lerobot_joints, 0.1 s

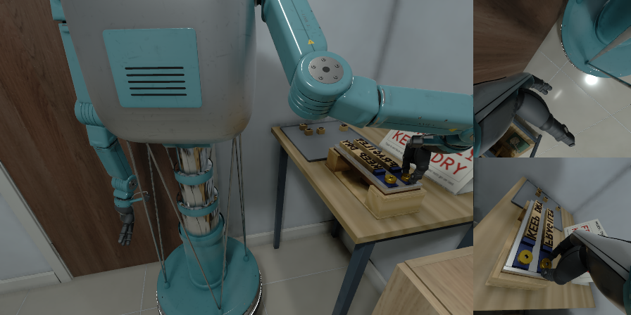R joints -51 8 85 78 92 -81 -89, -118 -583 900, 0 -1 -100, 99 -12 0, 9, tips 15 30 124, 17 62 126, 7 45 62. L joints -10 4 -8 24 -7 -31 28, -74 278 542, -82 -3 -57, -54 -29 79, 96, tips 15 12 123, 21 -106 124, 4 -106 125. Torso joints 418. Base. Camera -648 -204 1268, 85 8 -52, 8 -100 -3
{"right_j1.pos": -50.7, "right_j2.pos": 7.5, "right_j3.pos": 85.2, "right_j4.pos": 78.4, "right_j5.pos": 92.0, "right_j6.pos": -80.8, "right_j7.pos": -88.7, "right_grip.pos": 9, "right_thumb_x.pos": 14.9, "right_thumb_y.pos": 29.8, "right_thumb_z.pos": 123.9, "right_index_x.pos": 17.3, "right_index_y.pos": 62.3, "right_index_z.pos": 125.7, "right_middle_x.pos": 6.7, "right_middle_y.pos": 45.1, "right_middle_z.pos": 62.5, "left_j1.pos": -9.5, "left_j2.pos": 4.4, "left_j3.pos": -8.3, "left_j4.pos": 23.9, "left_j5.pos": -6.5, "left_j6.pos": -31.3, "left_j7.pos": 27.9, "left_grip.pos": 100, "left_thumb_x.pos": 15.2, "left_thumb_y.pos": 12.0, "left_thumb_z.pos": 123.1, "left_index_x.pos": 21.2, "left_index_y.pos": -105.7, "left_index_z.pos": 124.2, "left_middle_x.pos": 4.1, "left_middle_y.pos": -106.2, "left_middle_z.pos": 125.3, "t1.pos": 417.7, "forward.pos": 0.0, "left.pos": 0.0, "turn_left.pos": 0.0}

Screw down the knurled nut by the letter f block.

{"right_j1.pos": -50.5, "right_j2.pos": 6.1, "right_j3.pos": 85.5, "right_j4.pos": 80.0, "right_j5.pos": 91.5, "right_j6.pos": -79.7, "right_j7.pos": -85.8, "right_grip.pos": 0, "right_thumb_x.pos": 19.7, "right_thumb_y.pos": 48.9, "right_thumb_z.pos": 117.8, "right_index_x.pos": 19.2, "right_index_y.pos": 43.2, "right_index_z.pos": 118.5, "right_middle_x.pos": 6.7, "right_middle_y.pos": 45.1, "right_middle_z.pos": 62.4, "left_j1.pos": -9.3, "left_j2.pos": 4.5, "left_j3.pos": -8.3, "left_j4.pos": 23.5, "left_j5.pos": -6.4, "left_j6.pos": -31.1, "left_j7.pos": 27.8, "left_grip.pos": 100, "left_thumb_x.pos": 15.2, "left_thumb_y.pos": 12.0, "left_thumb_z.pos": 123.1, "left_index_x.pos": 21.2, "left_index_y.pos": -105.6, "left_index_z.pos": 124.2, "left_middle_x.pos": 4.1, "left_middle_y.pos": -106.2, "left_middle_z.pos": 125.3, "t1.pos": 417.7, "forward.pos": 0.0, "left.pos": 0.1, "turn_left.pos": 0.0}
